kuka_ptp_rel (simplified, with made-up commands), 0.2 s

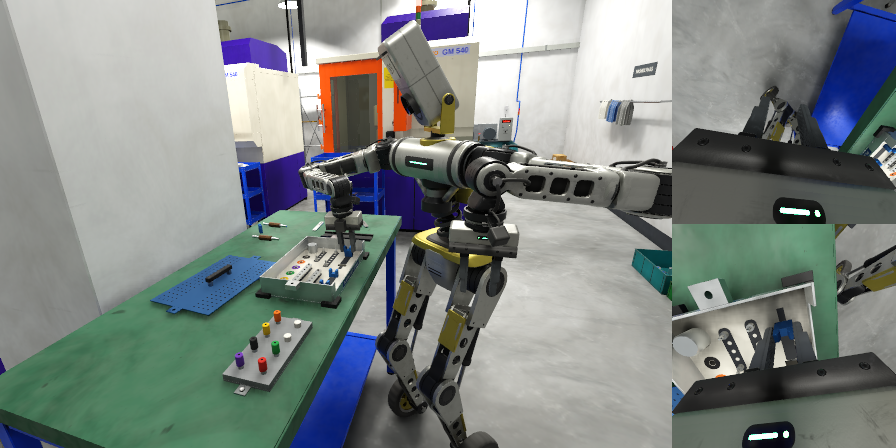R joints 71 42 -84 129 -98 96 44, 287 -130 49, -13 -4 -99, -67 74 6, 25. L joints 106 94 -97 126 94 -98 -107, 301 385 147, 0 0 -100, 65 -76 0, 39. Torso joints 424. Base. Camera 798 775 478, -44 -84 -32, -88 48 -5

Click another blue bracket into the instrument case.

R: PTP_REL {A1 -0.14, A2 0.18, A3 -0.13, A4 0.33, A5 -0.99, A6 -0.36, A7 0.07}
R: GRIP(0.2)
